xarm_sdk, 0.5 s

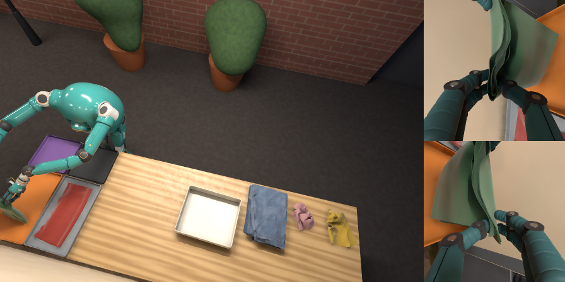R 767 -241 1036, 83 27 -48, 50 0 87, 1, tips 0 -10 146, 12 8 148, -12 8 148. L 767 -111 1026, 81 -37 -46, -50 0 -87, 1, tips 0 10 147, 12 -9 148, -12 -8 148. Base. Camera 839 1081 2483, -48 -7 -87, -23 97 5
right.set_servo_cartesian([766.6, -241.4, 1035.6, 118.9, -7.7, 104.0])
right.set_gripper_position(4)
right.move_thumb(0.0, -9.7, 146.0)
right.move_index(11.5, 7.8, 147.8)
right.move_middle(-11.5, 8.3, 147.8)
left.set_servo_cartesian([766.5, -111.4, 1025.6, -117.9, -10.8, -109.1])
left.set_gripper_position(8)
left.move_thumb(0.0, 10.0, 146.6)
left.move_index(11.5, -8.9, 147.9)
left.move_middle(-11.5, -7.7, 147.8)
base.move(0.0, 0.0, 0.0)

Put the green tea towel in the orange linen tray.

right.set_servo_cartesian([720.7, -241.8, 988.2, 124.4, -9.6, 104.3])
right.set_gripper_position(0)
right.move_thumb(0.0, 18.2, 129.1)
right.move_index(11.5, -16.2, 134.8)
right.move_middle(-11.5, -14.8, 135.7)
left.set_servo_cartesian([720.3, -110.2, 979.0, -123.6, -12.8, -107.9])
left.set_gripper_position(0)
left.move_thumb(0.0, -20.3, 129.0)
left.move_index(11.5, 15.1, 135.6)
left.move_middle(-11.5, 15.9, 135.0)
base.move(0.1, 0.2, 0.0)
